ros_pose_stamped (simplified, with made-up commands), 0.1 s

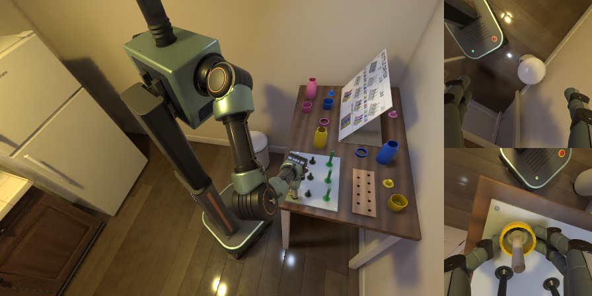R 168 -379 36, 0 6 -100, 65 76 4, 42, tips 0 -31 145, 12 28 147, -12 28 146. L 345 258 153, 0 0 -100, 50 87 0, 126, tips 0 75 145, 12 -74 147, -12 -74 147. Base. Camera -219 -645 994, 28 57 -77, 72 -66 -23
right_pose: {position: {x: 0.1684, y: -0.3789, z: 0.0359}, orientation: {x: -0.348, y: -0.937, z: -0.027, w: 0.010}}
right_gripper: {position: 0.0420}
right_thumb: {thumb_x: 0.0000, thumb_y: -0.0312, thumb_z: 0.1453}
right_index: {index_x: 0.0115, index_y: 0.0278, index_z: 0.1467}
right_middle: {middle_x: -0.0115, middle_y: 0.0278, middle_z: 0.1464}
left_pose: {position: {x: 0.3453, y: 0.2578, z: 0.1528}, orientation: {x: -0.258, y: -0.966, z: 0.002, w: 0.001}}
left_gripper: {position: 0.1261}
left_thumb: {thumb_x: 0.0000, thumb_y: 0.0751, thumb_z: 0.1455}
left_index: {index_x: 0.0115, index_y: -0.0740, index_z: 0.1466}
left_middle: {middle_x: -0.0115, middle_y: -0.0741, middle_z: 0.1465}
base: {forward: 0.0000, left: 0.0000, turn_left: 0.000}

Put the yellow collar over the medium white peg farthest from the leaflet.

right_pose: {position: {x: 0.1686, y: -0.3791, z: 0.0358}, orientation: {x: -0.348, y: -0.937, z: -0.027, w: 0.010}}
right_gripper: {position: 0.0470}
right_thumb: {thumb_x: 0.0000, thumb_y: -0.0342, thumb_z: 0.1454}
right_index: {index_x: 0.0115, index_y: 0.0313, index_z: 0.1469}
right_middle: {middle_x: -0.0115, middle_y: 0.0313, middle_z: 0.1466}
left_pose: {position: {x: 0.3455, y: 0.2574, z: 0.1528}, orientation: {x: -0.258, y: -0.966, z: 0.002, w: 0.001}}
base: {forward: 0.0001, left: 0.0000, turn_left: 0.000}
